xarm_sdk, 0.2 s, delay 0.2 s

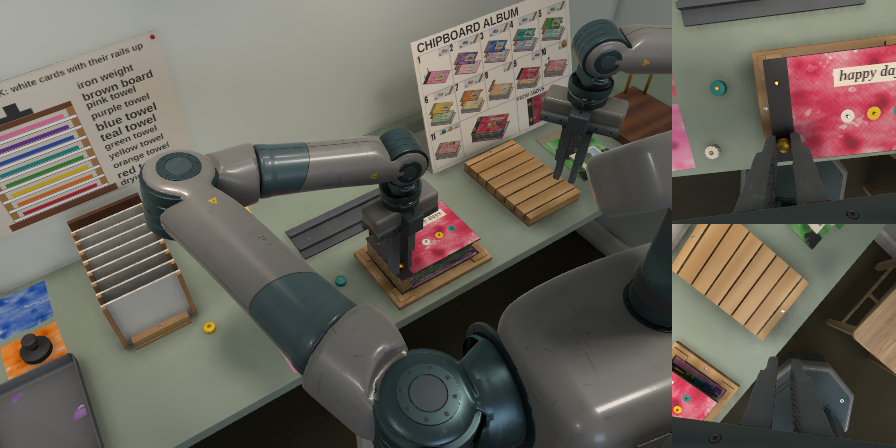R 492 -252 166, -1 1 -100, -74 -67 0, 16. L 480 86 75, 0 0 -100, 23 -97 0, 17. Camera -182 380 966, 66 -18 -73, -33 -94 -7
right.set_servo_cartesian([491.7, -252.1, 166.1, -180.0, 0.6, -48.1])
right.set_gripper_position(105)
left.set_servo_cartesian([480.3, 86.5, 74.6, -180.0, 0.3, 13.1])
left.set_gripper_position(111)

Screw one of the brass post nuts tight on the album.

right.set_servo_cartesian([492.0, -252.0, 166.1, -180.0, 0.5, -48.1])
left.set_servo_cartesian([481.4, 86.3, 74.6, -179.9, 0.0, -46.9])
left.set_gripper_position(64)
